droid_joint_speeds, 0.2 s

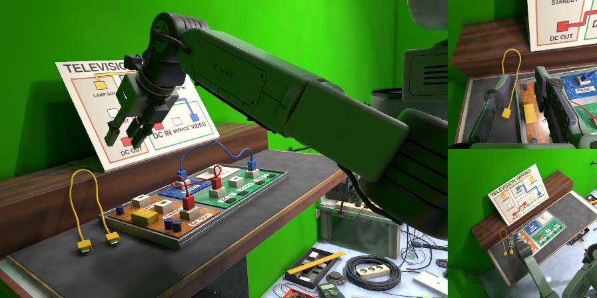R joints -105 97 61 112 78 64 -2, 678 290 203, 77 -7 -64, -17 -98 -9, 38. Torso joints 575. Base. Camera 141 698 308, 58 -79 -22, -81 -58 -8

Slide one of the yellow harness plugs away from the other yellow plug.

[0.31, 0.45, 0.28, -0.76, -0.34, 0.91, 0.68, 0.68, 0.000, 0.000, 0.000, 0.00]
